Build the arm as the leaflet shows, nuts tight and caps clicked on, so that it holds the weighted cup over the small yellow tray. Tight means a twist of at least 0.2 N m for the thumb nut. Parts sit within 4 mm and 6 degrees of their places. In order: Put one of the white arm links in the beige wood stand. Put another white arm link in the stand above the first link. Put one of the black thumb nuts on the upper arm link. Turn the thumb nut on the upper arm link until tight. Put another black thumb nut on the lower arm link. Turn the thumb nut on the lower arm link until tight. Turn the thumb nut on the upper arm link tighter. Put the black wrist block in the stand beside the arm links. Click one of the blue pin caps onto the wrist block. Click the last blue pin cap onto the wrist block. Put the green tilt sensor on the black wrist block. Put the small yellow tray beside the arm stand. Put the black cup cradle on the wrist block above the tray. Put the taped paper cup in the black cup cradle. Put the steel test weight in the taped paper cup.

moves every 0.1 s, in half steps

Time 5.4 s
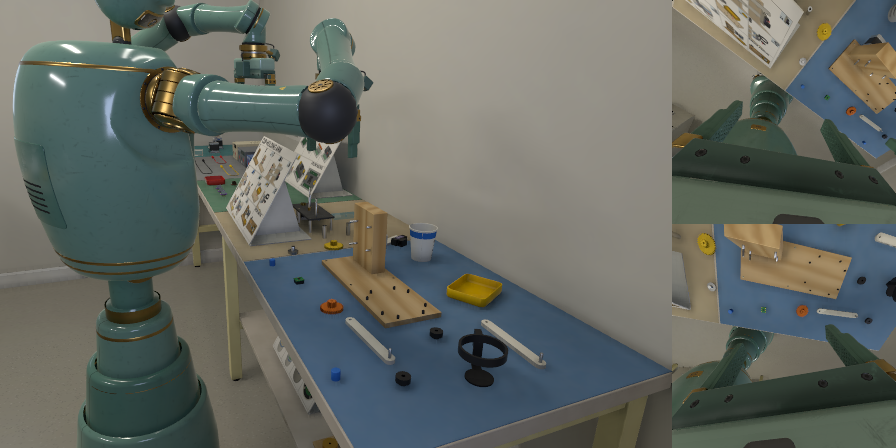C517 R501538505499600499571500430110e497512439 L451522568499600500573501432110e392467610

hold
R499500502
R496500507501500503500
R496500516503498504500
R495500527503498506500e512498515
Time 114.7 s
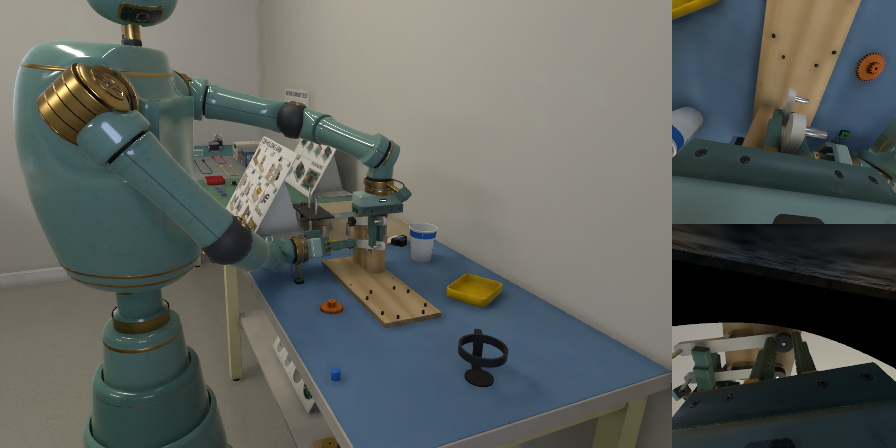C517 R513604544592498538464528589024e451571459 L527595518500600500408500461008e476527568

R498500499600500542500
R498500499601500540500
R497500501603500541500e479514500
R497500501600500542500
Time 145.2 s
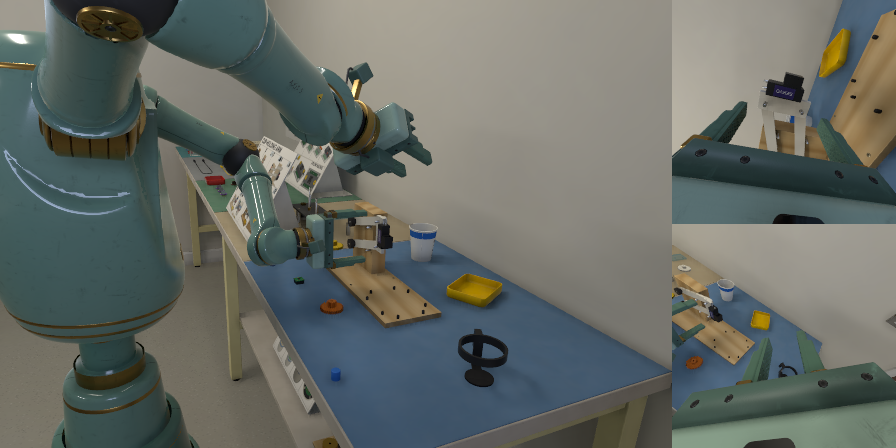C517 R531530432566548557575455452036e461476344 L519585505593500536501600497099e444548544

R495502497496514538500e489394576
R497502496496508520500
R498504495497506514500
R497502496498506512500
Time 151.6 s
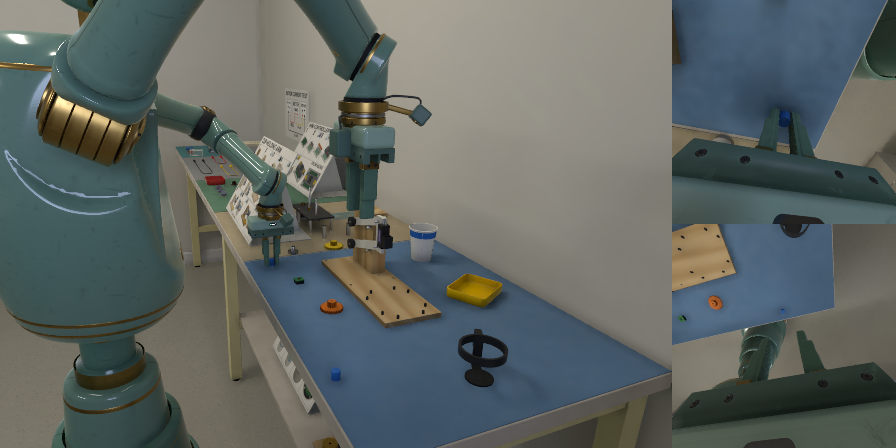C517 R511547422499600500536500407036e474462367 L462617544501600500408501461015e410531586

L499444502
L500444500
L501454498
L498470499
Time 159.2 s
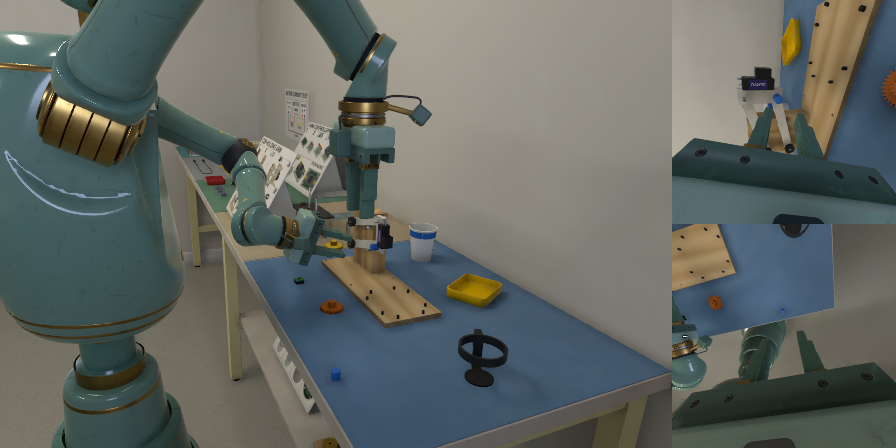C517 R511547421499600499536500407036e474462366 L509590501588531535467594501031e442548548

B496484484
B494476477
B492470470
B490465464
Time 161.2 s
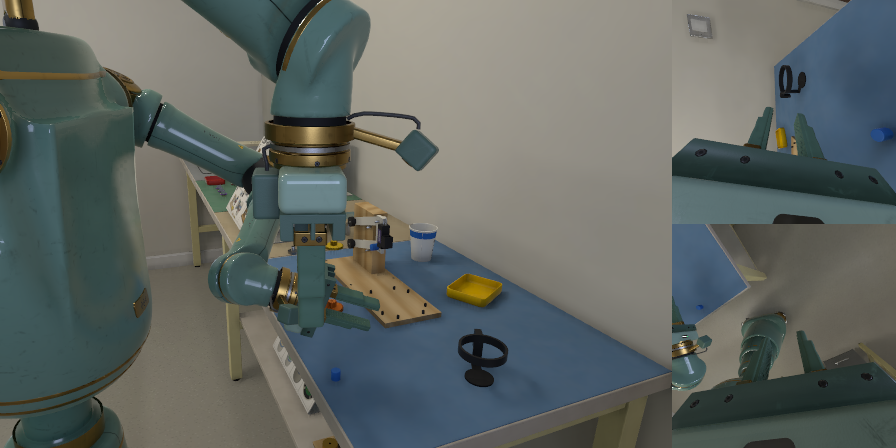C517 R495547345499600500507500400036e444462303 L516590422595531508468594511031e466548487

L491488500513506536505
L481488501518512555500e522444518
L470494500521518568500
L460502499521524577500
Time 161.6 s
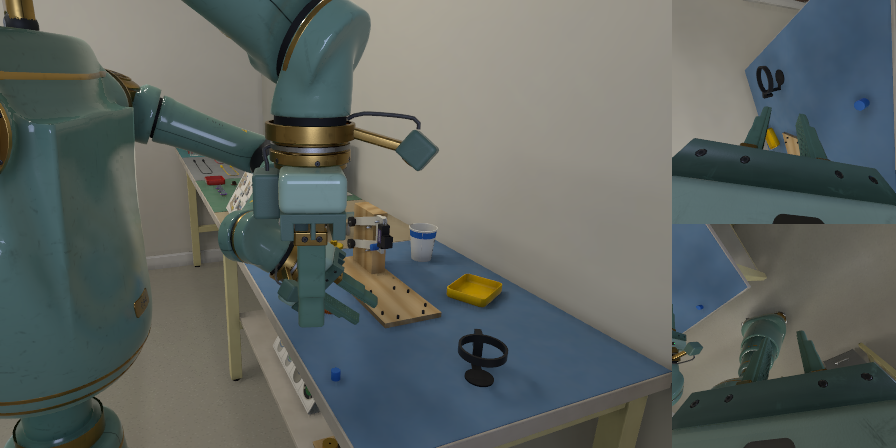C517 R495547345499600500507500400036e444462303 L513588422577563506438574526036e470538490

L454512501517528579500
L459516501513530577500
L468518501510532575500
L478532499503530567500
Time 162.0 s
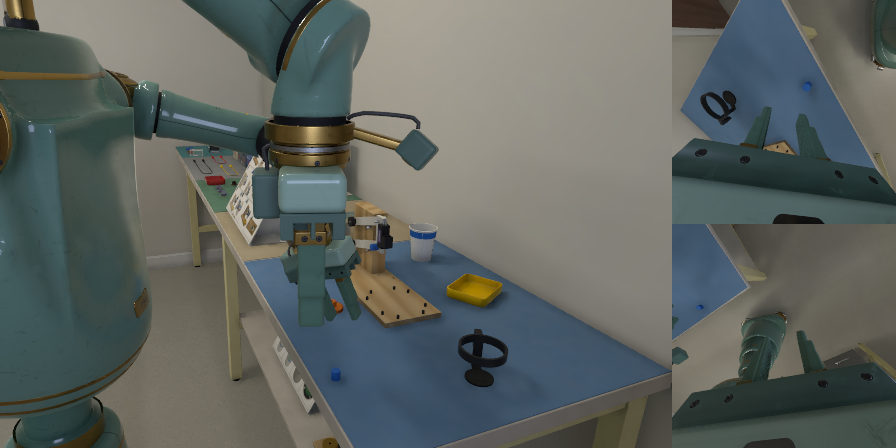C517 R495547345499600500507500400036e444462303 L504591422531595503417526549036e472530491

L485548499500524556500
L490548502498516538500
L494534503499508520500
L495518502498504508500
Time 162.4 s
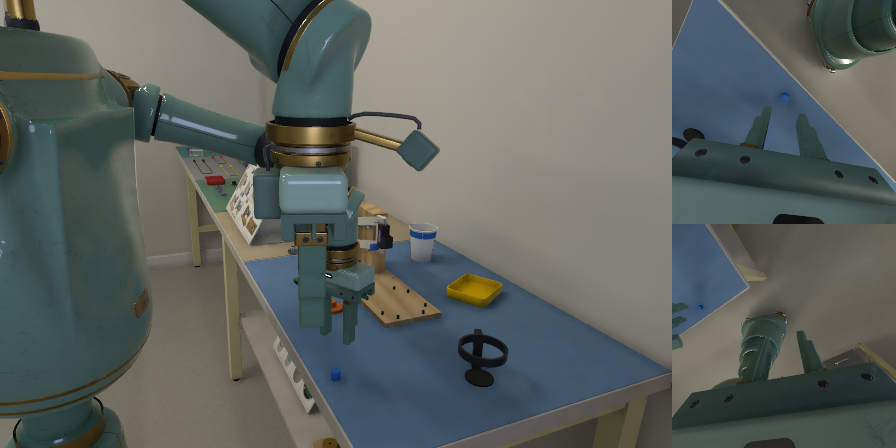C517 R495547345499600500507500400036e444462303 L502600422502600500420501560036e472535488

L498506499
L500502500500500500500
hold
hold
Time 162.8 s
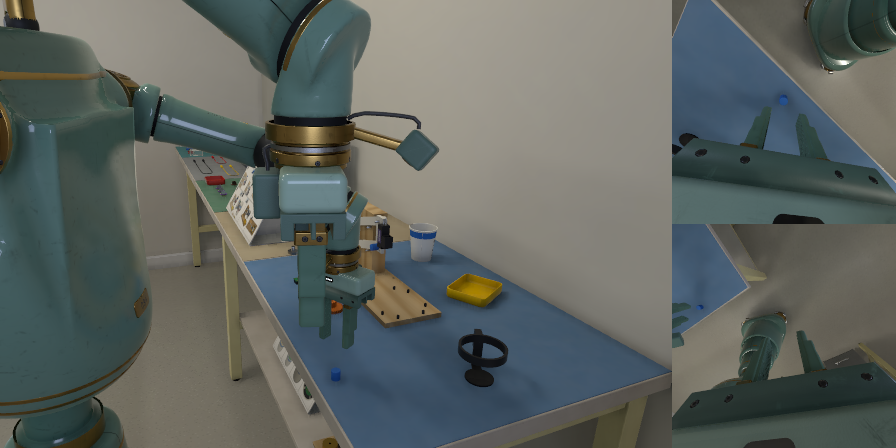C517 R495547345499600500507500400036e444462303 L502601422501600500420501560036e472536488

hold
L500526500
L503552499
L501562498
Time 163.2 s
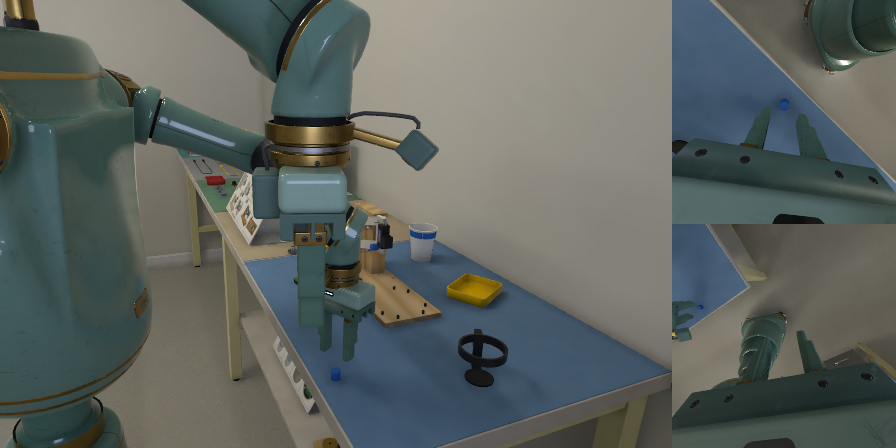C517 R495547345499600500507500400036e444462303 L502609422500600500420500560036e471539487

L501560498
L498548499
L497532501
L499516502
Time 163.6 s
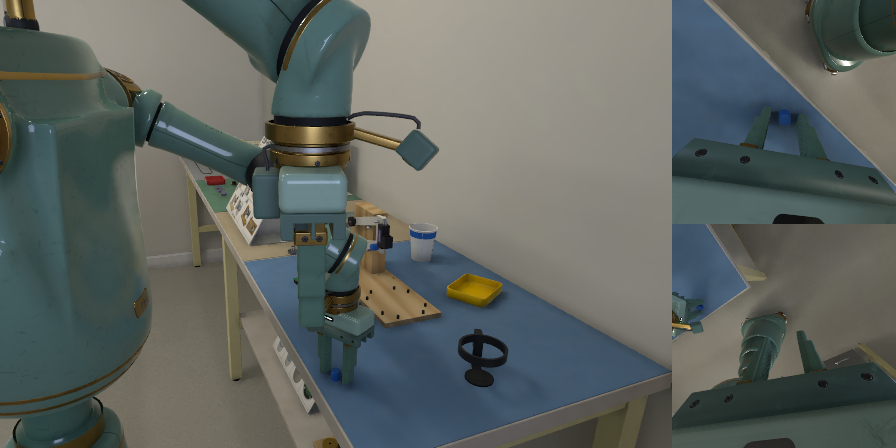C517 R495547345499600500507500400036e444462303 L502618422500600500420500560036e468545484

hold
L498500499
L498500499500500500474
hold
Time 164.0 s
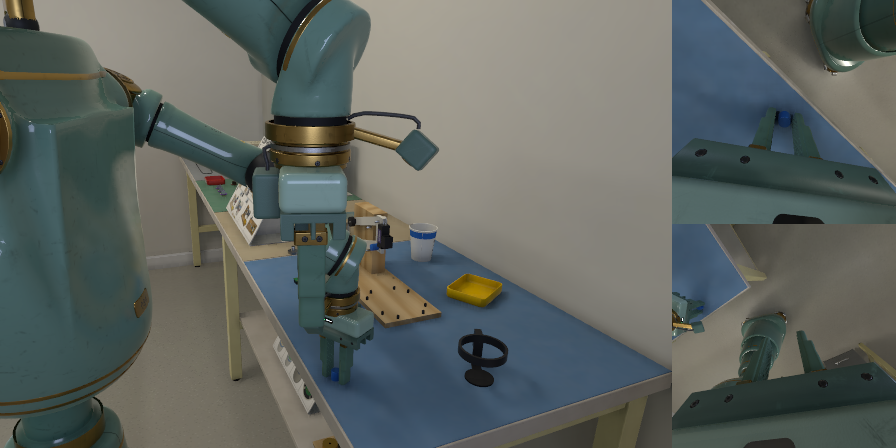C517 R495547345499600500507500400036e444462303 L502619422500600500420501560014e468546484

hold
L499498502501500498494
hold
L500500500500500500493
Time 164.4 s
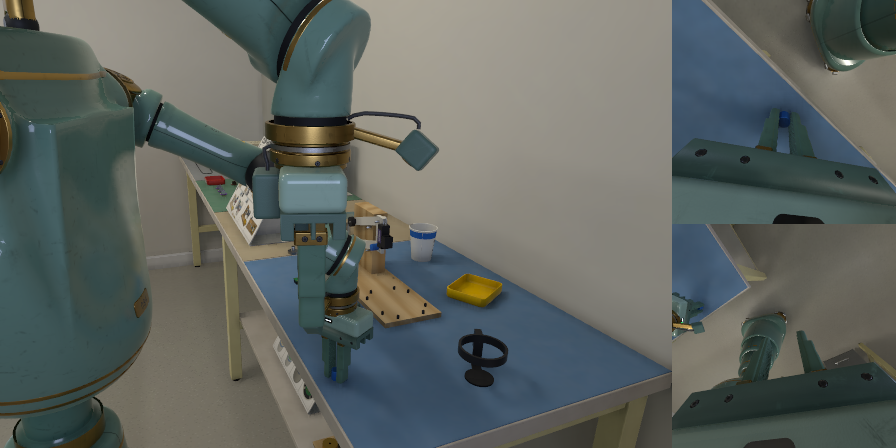C517 R495547345499600500507500400036e444462303 L502618422501600500420501560015e468546484

L500500500
hold
hold
L498478499
L496456498
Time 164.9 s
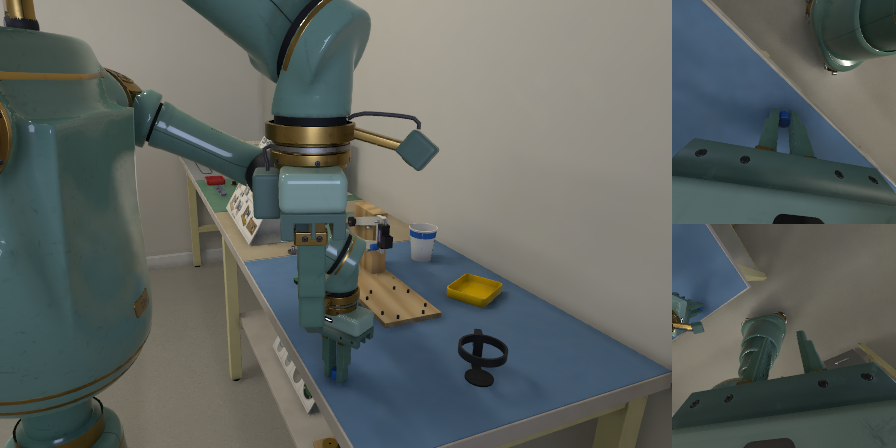C517 R495547345499600500507500400036e444462303 L502617422501600500420501560015e469545484

L498444499
L499442502
L497454501
L496472498
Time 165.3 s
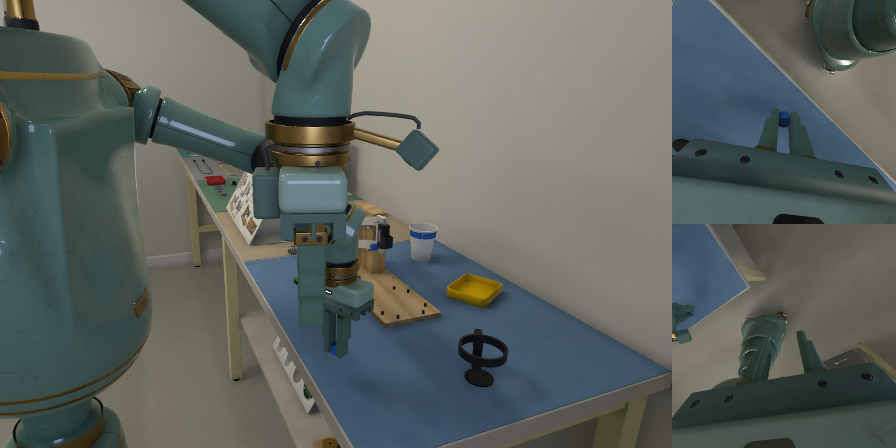C517 R495547345499600500507500400036e444462303 L502605422501600500420501560015e471539487

L498486499
L500494500
hold
hold
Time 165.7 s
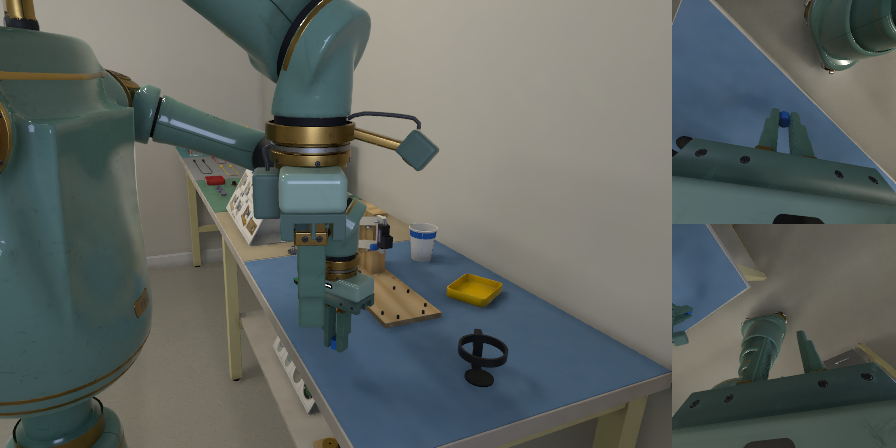C517 R495547345499600500507500400036e444462303 L502604422501600500420501560015e471537487

hold
L502478510504492488500
L504458527509482475500
L508454558513472459500
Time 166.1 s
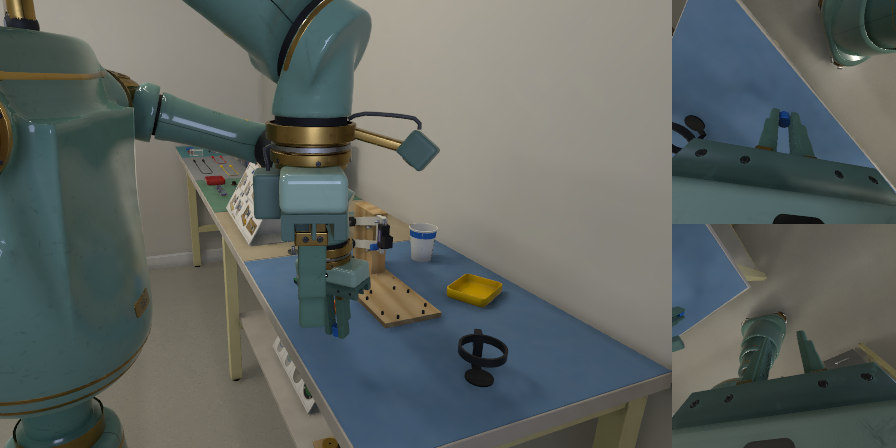C517 R495547345499600500507500400036e444462303 L502598426514599505415510553015e472534490

L511462590513464446500
L514468609509462439500e476480580
L514472618508462438500e467494580
L512474622505466439500
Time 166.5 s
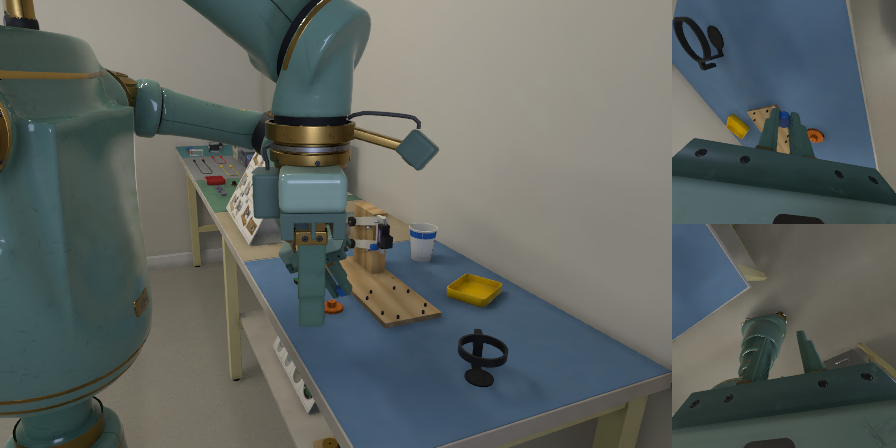C517 R495547345499600500507500400036e444462303 L505591450553583520416546530015e467529507

L511474624502470440500
L510472623498472440500
L508470622494476438500
L508470622493478435500
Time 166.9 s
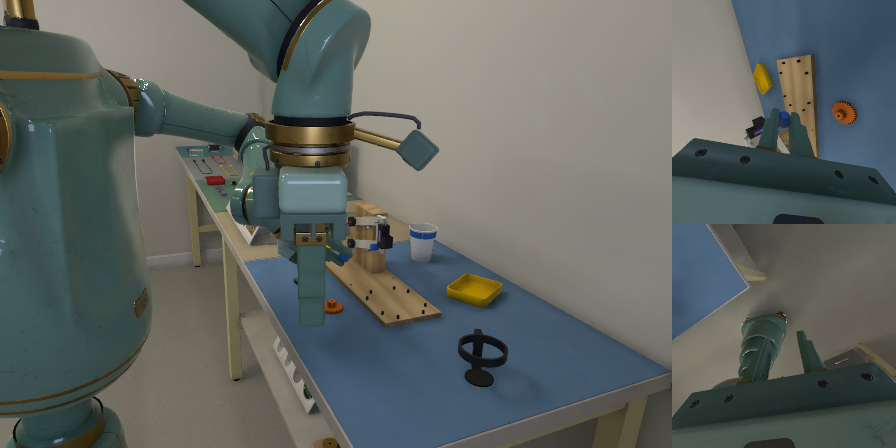C517 R495547345499600500507500400036e444462303 L508585477579553531442580513015e453531525

L509470620491480432500e425510564
L515470617489484426500e434504551
L523470610488490428500e446508534
L539478584490494442500e472508515
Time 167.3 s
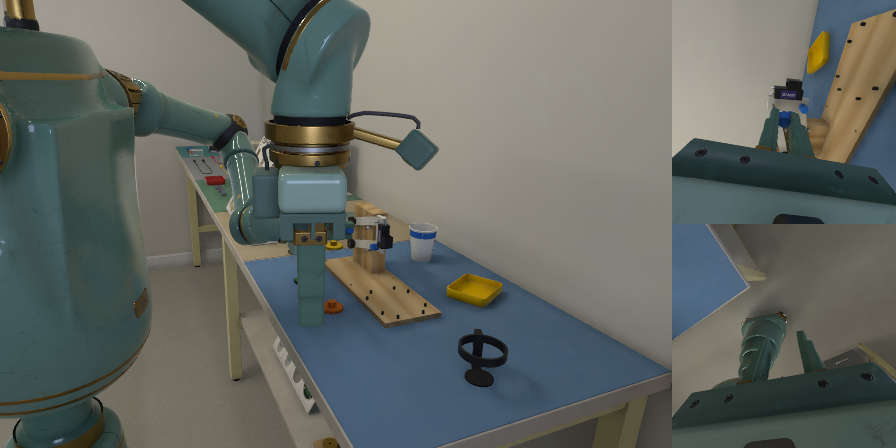C517 R495547345499600500507500400036e443463303 L512578501592511537489599500015e439533537

L553488558493498462500e502504496
L550494533497500480500
L536498517
L518500509
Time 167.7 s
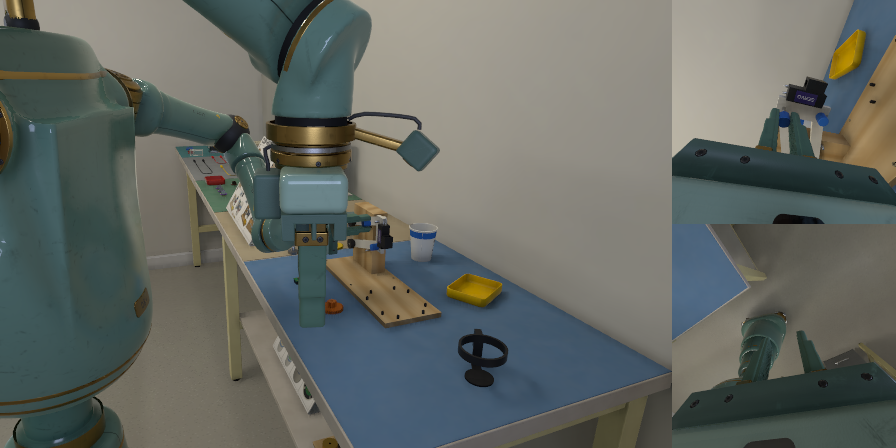C517 R495547345499600500507500400036e444462303 L522577507593499537502600498015e440533536

L504500505
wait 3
L500498500
hold
L501498498
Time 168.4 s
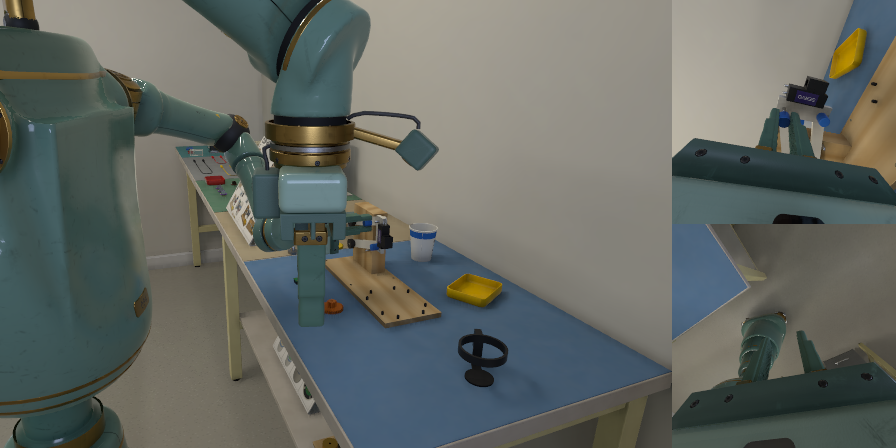C517 R495547345499600500507500400036e444462303 L522577507593499537502600498015e440533536

hold
hold
hold
L506498501
L512498502
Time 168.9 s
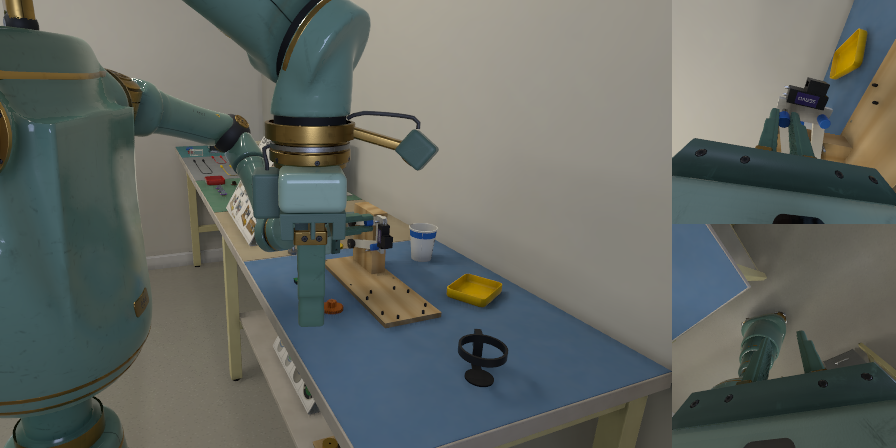C517 R495547345499600500507500400036e444462303 L523577507593499537502600498015e440533536

L512500504
L511500506
L511500506
L510500503
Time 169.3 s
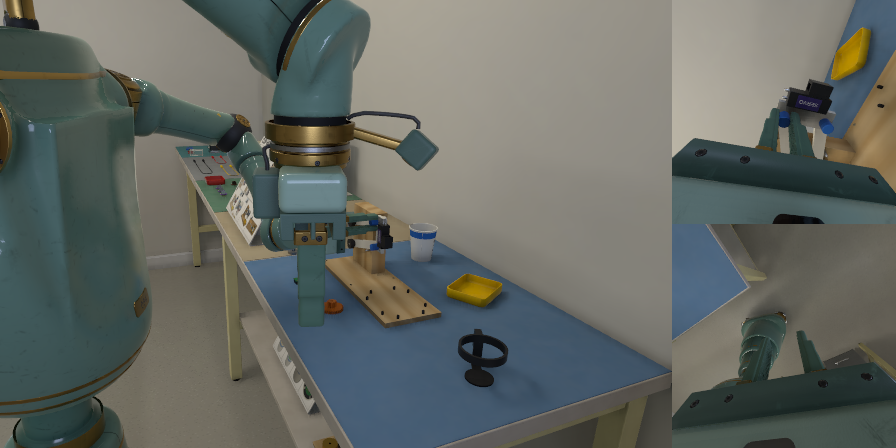C517 R495547345499600500507500400036e444462303 L526577508593499537502600498015e441532535

L506500501
hold
hold
L505500503
L512500504
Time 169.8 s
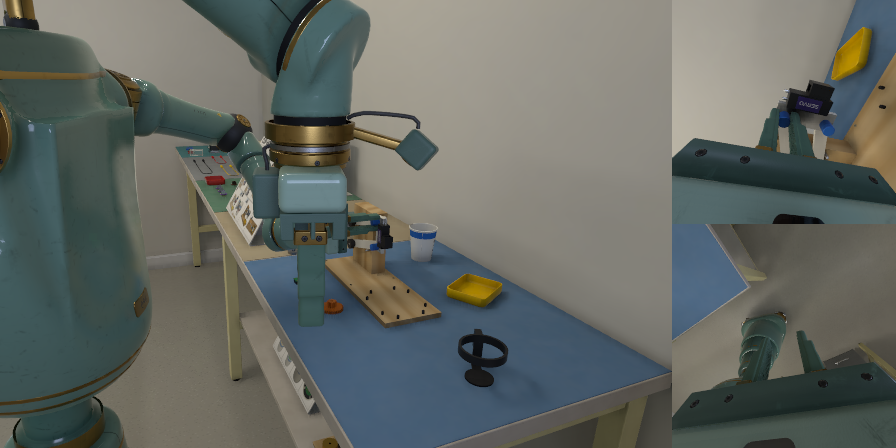C517 R495547345499600500507500400036e444462303 L526577509593499537502600498015e442532535

L510500503
L510500503
hold
hold
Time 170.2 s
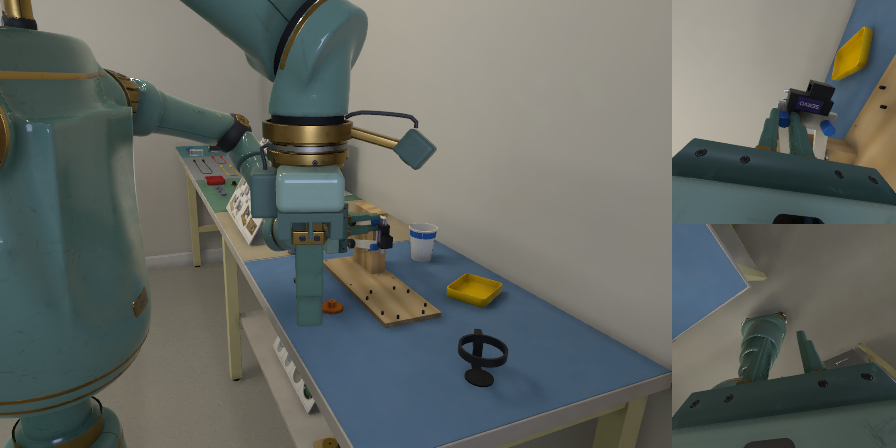C517 R494546345499600500507500400036e444462303 L527577509593499537502600498015e442532535

L502500501
L496500498
hold
hold
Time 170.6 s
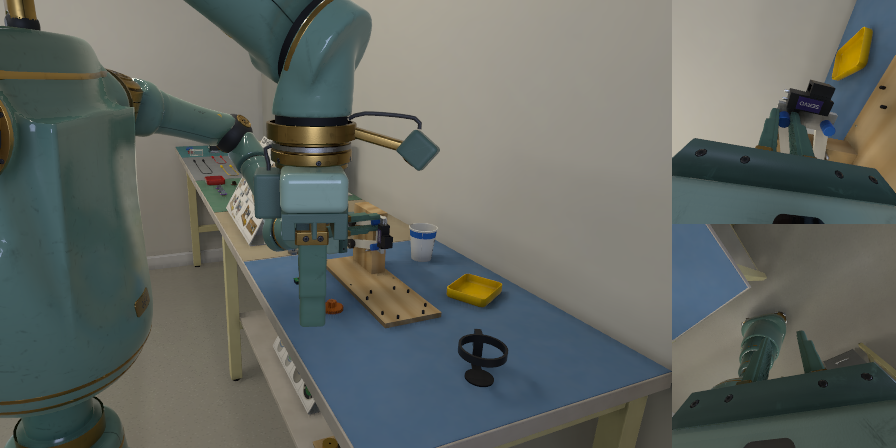C517 R495547345499600500507500400036e444462303 L527577509593499537502600498015e442532535

hold
L496500498500500500515
hold
hold
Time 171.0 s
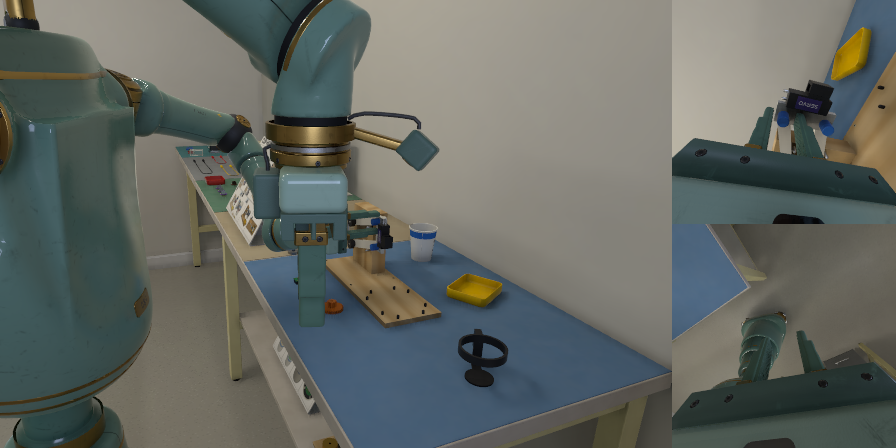C517 R495547345499600500507500400036e444462303 L526577508593499537502600498030e442533535

hold
L487498495
L463498485
L451500481e484506509
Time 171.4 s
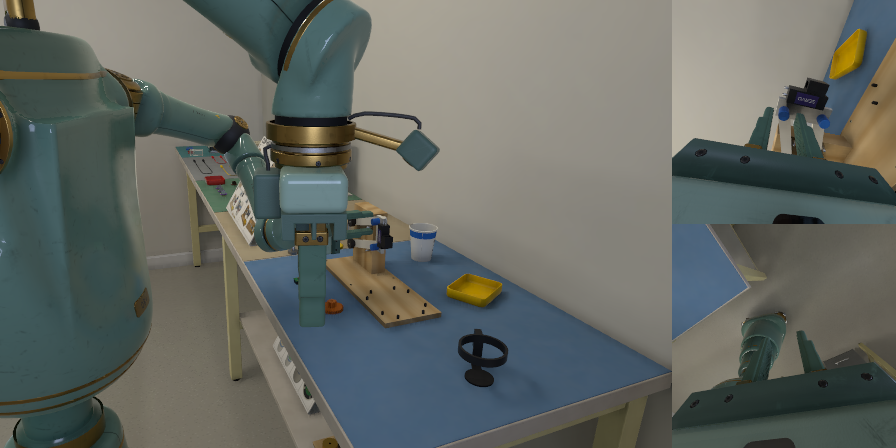C517 R495547345499600500507500400036e444462303 L521577506593500537501600498030e440533536

L455500483e491504504
L470500489e495504502
L488500493e496506500
L496500498
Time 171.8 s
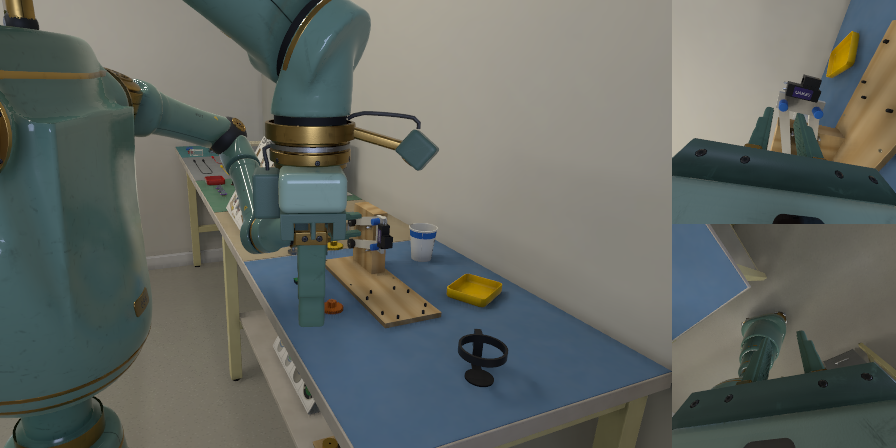C517 R495547345499600500507500400036e444462303 L516577504593499537502600498030e438534537

hold
hold
hold
L487502495485498508500
L476506490464498517500
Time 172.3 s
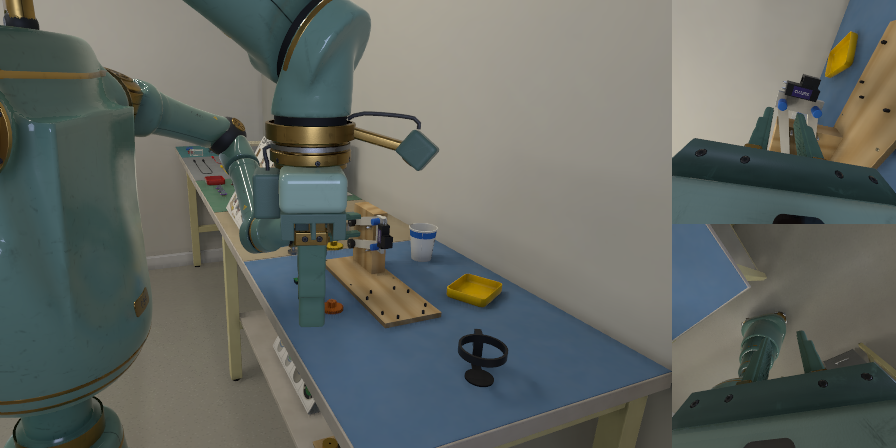C517 R495547345499600500507500400036e444462303 L515577504593503537499600493030e437534537

L472510489445494523500
L473512490432488530504e476468524
L477514492428480534500e481466519
L481514492427474536500e483466516
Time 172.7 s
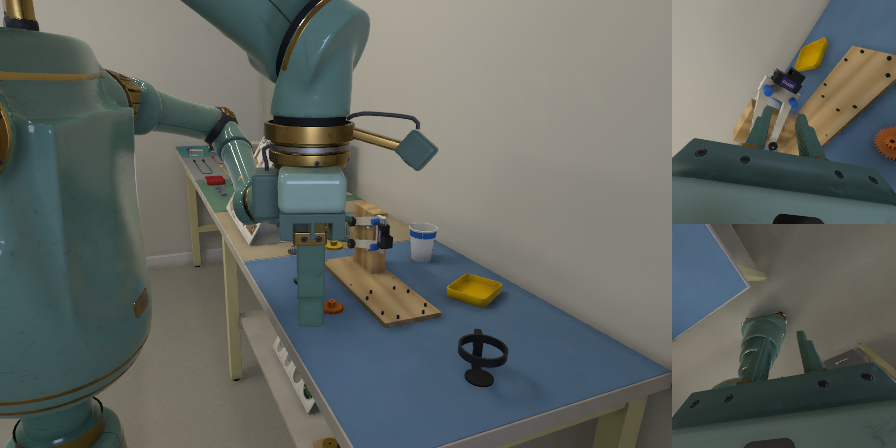C517 R495547345499600500507500400036e444463303 L509580502585540535483583447034e432528542

L484514496428468537500e489466512
L483512498433464537500e493468510
L478512504438458540500
L468512513444452543504
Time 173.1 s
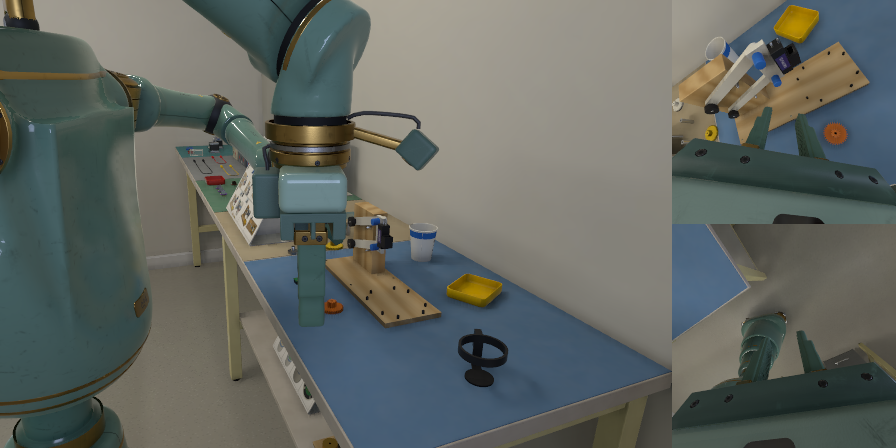C517 R495547345499600500507500400036e444462303 L505583502559576525486540410034e430522544

L454516523447448544500
L438516535452446547500
L417520554460442549500
L404530567468444548500
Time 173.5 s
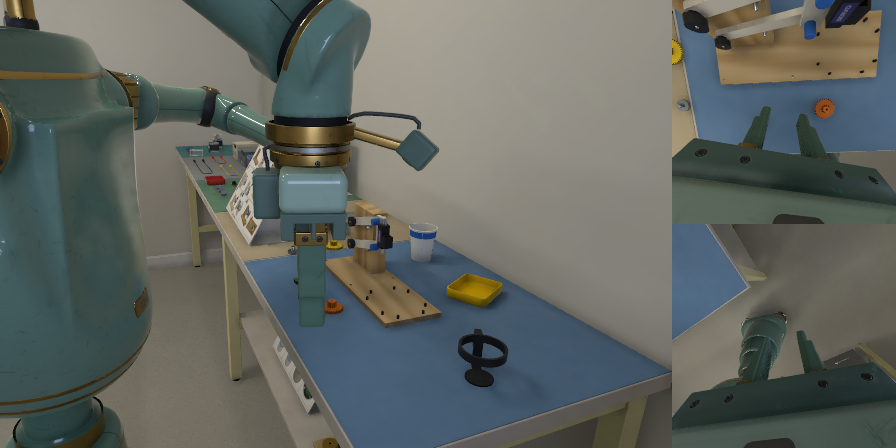C517 R495547345499600500507500400036e444462303 L492587510522597510519505402038e423518547

L424548553477456540500
L455562530488472527504
L480558512497488514500
L494540503500496504500
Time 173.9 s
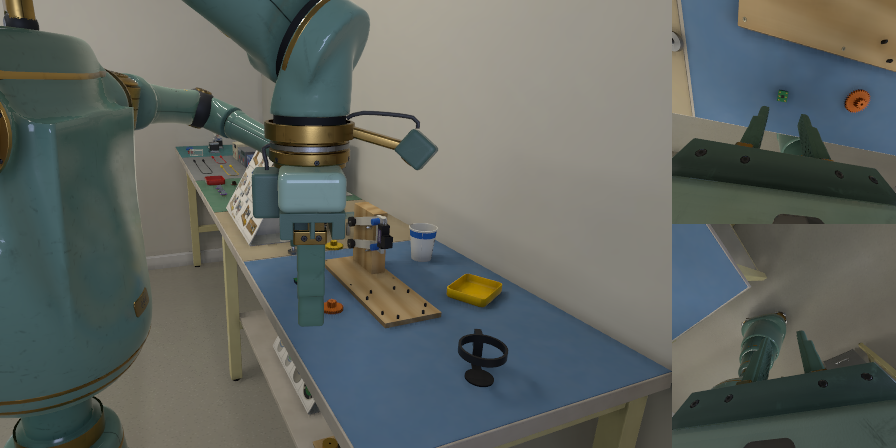C517 R495547345499600500507500400036e444462303 L481598517500600500540500408042e420519548

L497520501500498500497
L499506502500500500500
hold
hold
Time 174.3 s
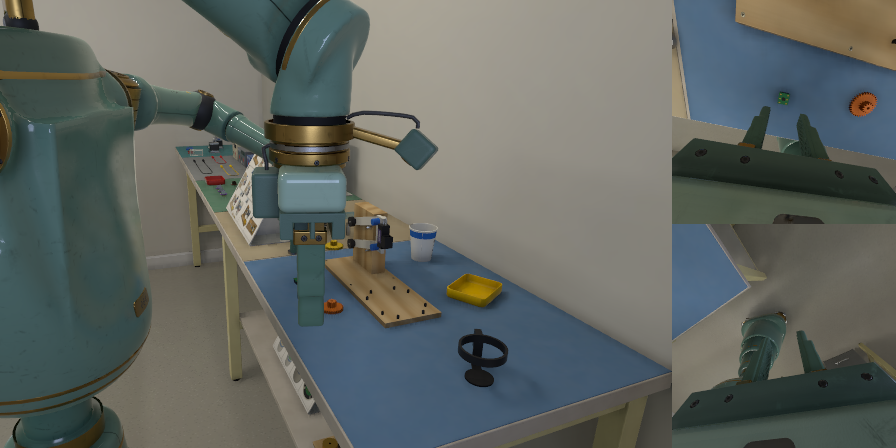C517 R495546345499600500507500400036e444462303 L481601518499600500541500409039e420520548

hold
hold
L502526501502496501500
L504552502502494501500
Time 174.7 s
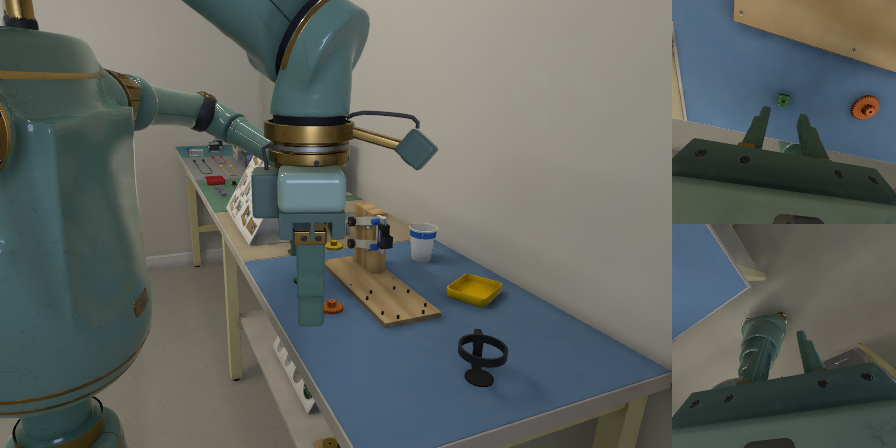C517 R495546345499600500507500400036e444462303 L482605518499600501542501409039e421521547

L503564504500496500500
L501562503e518516491
L497550501
L500534500
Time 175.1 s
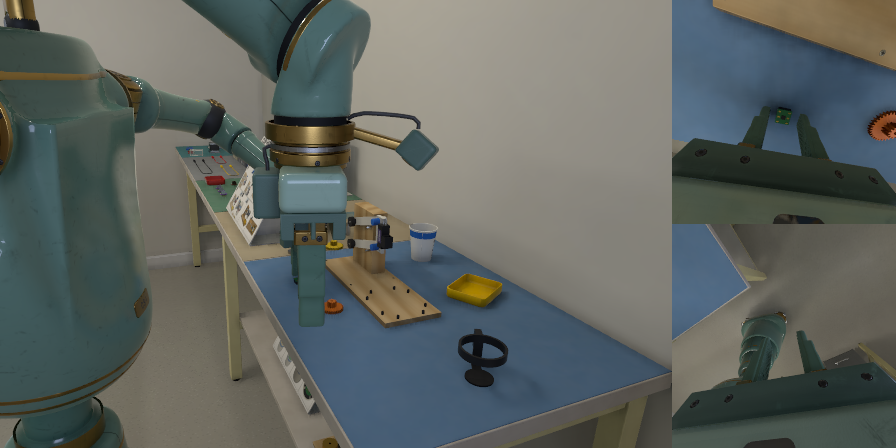C517 R495547345499600500507500400036e444462303 L482617518499600500543501410039e425525545

L498518499
L499506502
L499500502
hold
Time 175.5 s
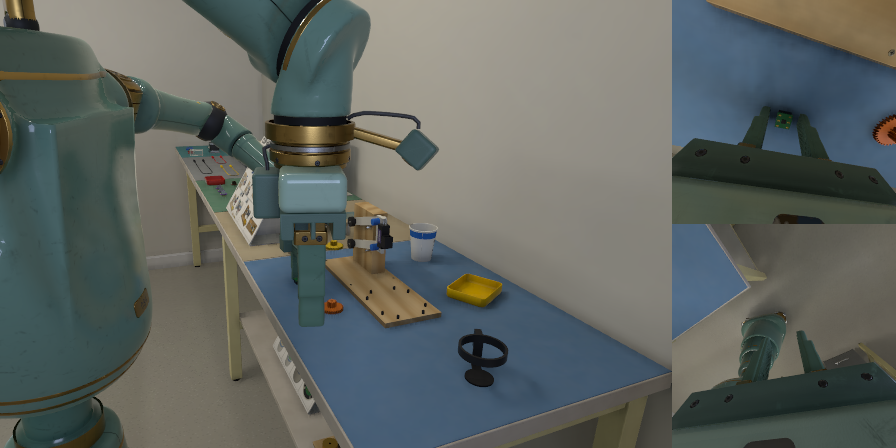C517 R495547345499600500507500400036e444462303 L482619518499600500543501410039e426526545

L500498500500500500475
hold
hold
hold
hold
L498500499500500500492
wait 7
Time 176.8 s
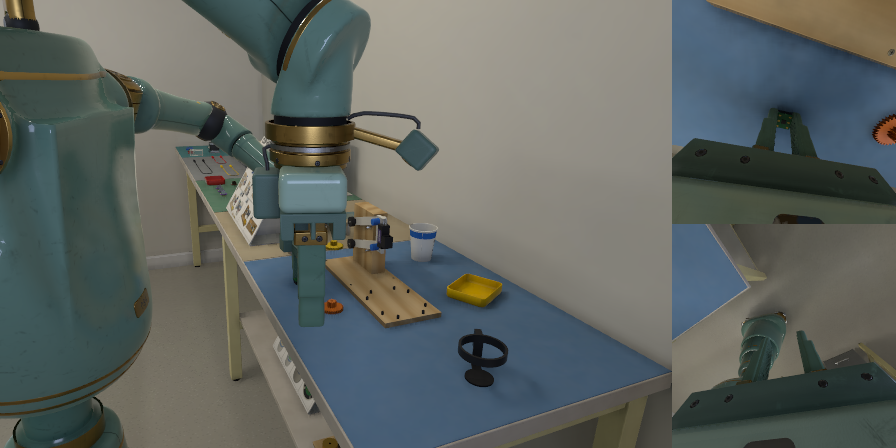C517 R495547345499600500507500400036e444462303 L482619518499600500543501410019e426526545

L499480502
L499460502
L500446500
L499442497
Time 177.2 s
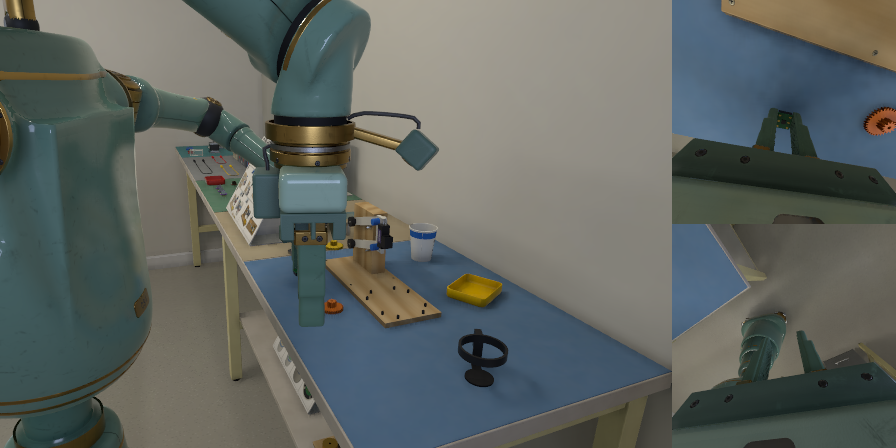C517 R495547345499600500507500400036e444462303 L482611518499600500544501410019e424523546

L499452497
L497468501
L499484502
L500494500
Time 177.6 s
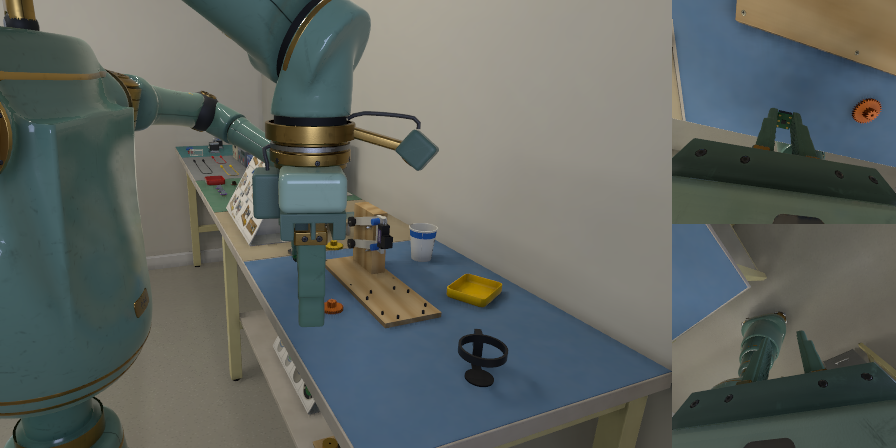C517 R495547345499600500507500400036e444462303 L482604518499600500543501410019e421521547

hold
hold
L504474497500512500500
L514448494500528500500
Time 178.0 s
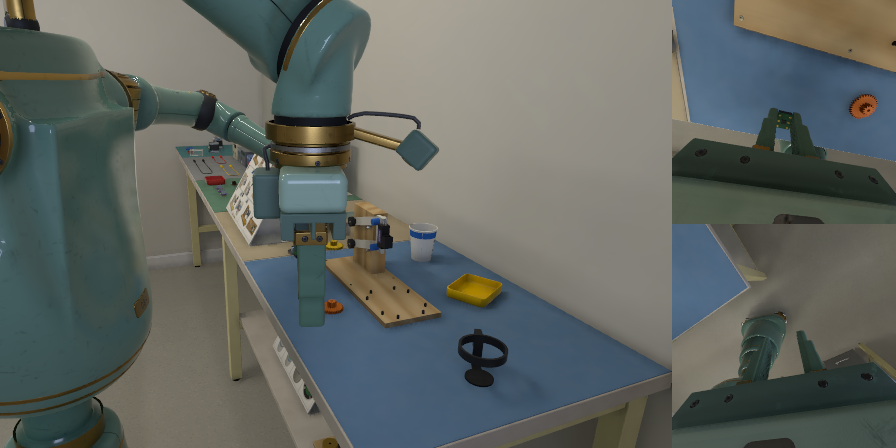C517 R495547345499600500507500400036e444462303 L483600518499600500537501407019e421520547

L536432487500548500500
L560424480500566500500
L579424474500574500500
L587428472500574500500
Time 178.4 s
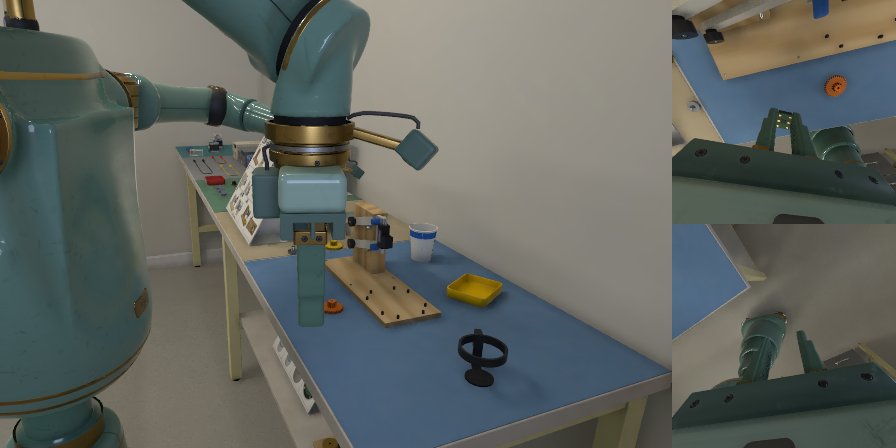C517 R495547345499600500507500400036e444462303 L497584513500600500489500401019e430517545

L590428471500572500500
L592428472501570498500
L592426472501570498500
L588428470501572498500e577474439
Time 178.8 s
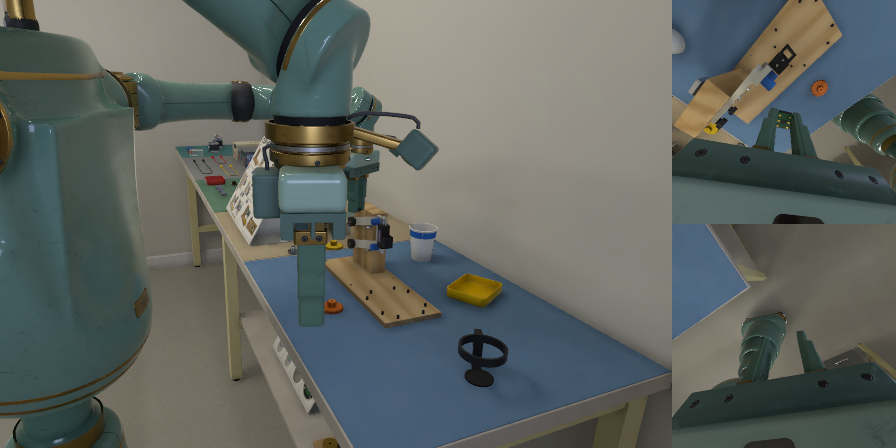C517 R495547345499600500507500400036e444462303 L517568506499600500439499421019e447514535

L582444473501576498500
L570470478502572496500
L546514486502554496500
L522550493501532498500
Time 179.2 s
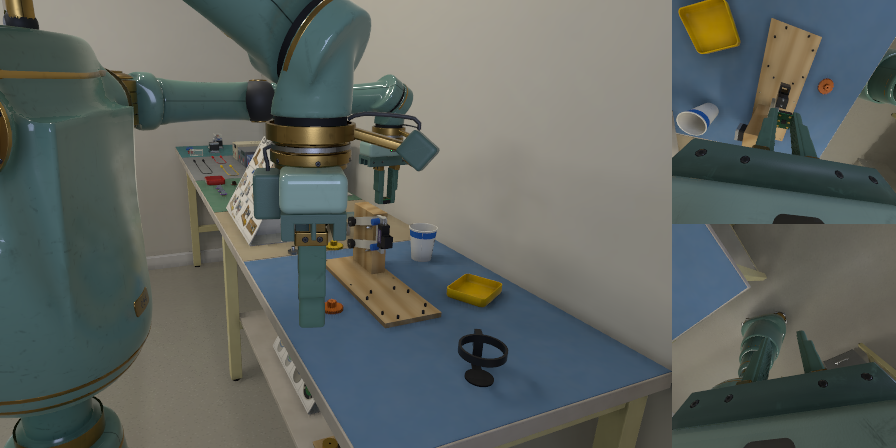C517 R495547345499600500507500400036e444462303 L530565502500600500410500457019e459513522

L505554498501514498500
L500538500
L499518502
L497506501500500500500
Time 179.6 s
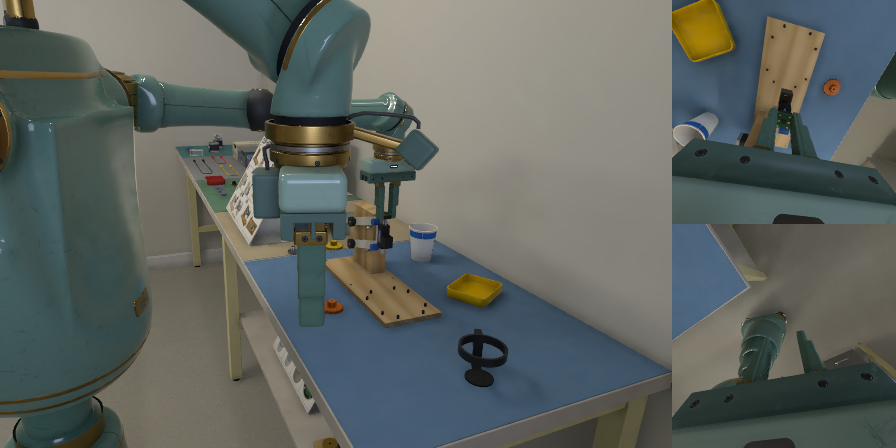C517 R495547345499600500507500400036e444462303 L530572501501600500408501461019e460518521

hold
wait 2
L498504499
L497510501
L499514502
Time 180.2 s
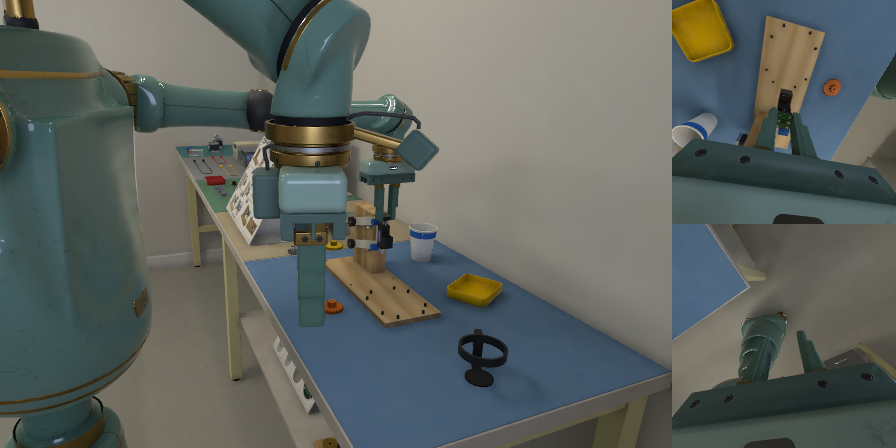C517 R495547345499600500507500400036e444462303 L530574501500600500408501461019e460518521

L499514502
L498514499
L498514499
hold
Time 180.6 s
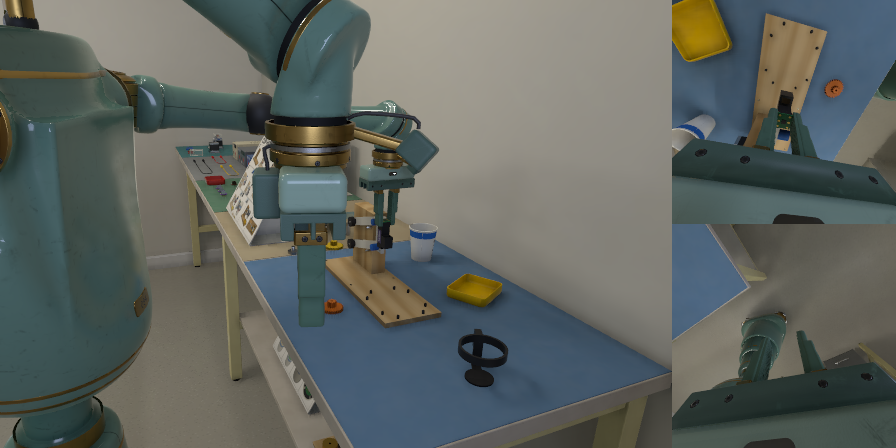C517 R495547345499600500507500400036e444462303 L530576501501600500408501461019e460520521

hold
hold
L499506502498500499515
hold
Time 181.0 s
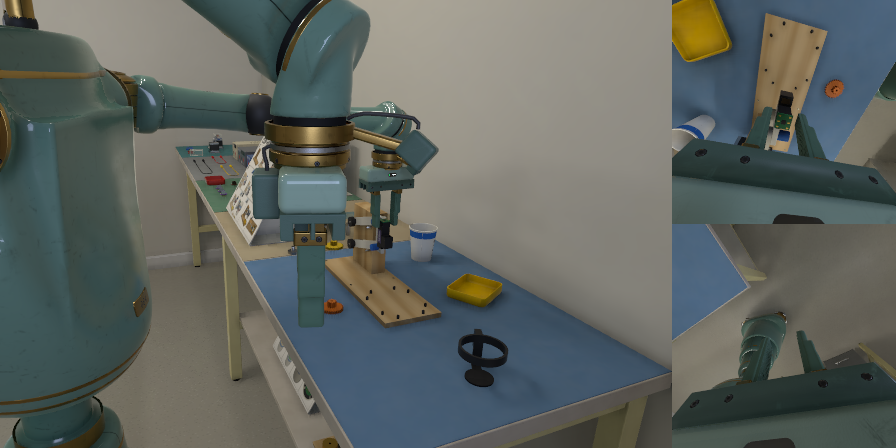C517 R495547345499600500507500400036e444462303 L530577502501600500408501461034e459520521

hold
hold
L498488499
L498470499
